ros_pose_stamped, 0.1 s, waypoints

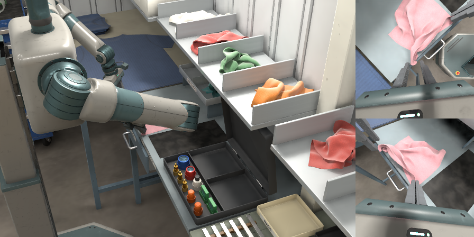R 390 238 24, 41 41 -82, 71 -71 0, 2. L 364 453 38, 21 -15 -97, -57 -82 0, 38. Base. Camera 7 -1286 1191, 28 77 -58, 94 -35 -2
right_pose: {position: {x: 0.3897, y: 0.2377, z: 0.0245}, orientation: {x: -0.881, y: -0.364, z: -0.279, w: 0.115}}
right_gripper: {position: 0.0017}
left_pose: {position: {x: 0.3636, y: 0.4528, z: 0.0383}, orientation: {x: 0.945, y: -0.299, z: 0.125, w: 0.041}}
left_gripper: {position: 0.0377}
base: {forward: 0.0000, left: 0.0000, turn_left: 0.000}

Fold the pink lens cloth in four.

right_pose: {position: {x: 0.3900, y: 0.2374, z: 0.0249}, orientation: {x: -0.881, y: -0.364, z: -0.279, w: 0.115}}
right_gripper: {position: 0.0000}
left_pose: {position: {x: 0.3637, y: 0.4517, z: 0.0146}, orientation: {x: 0.946, y: -0.297, z: 0.123, w: 0.039}}
base: {forward: -0.0001, left: 0.0000, turn_left: -0.001}
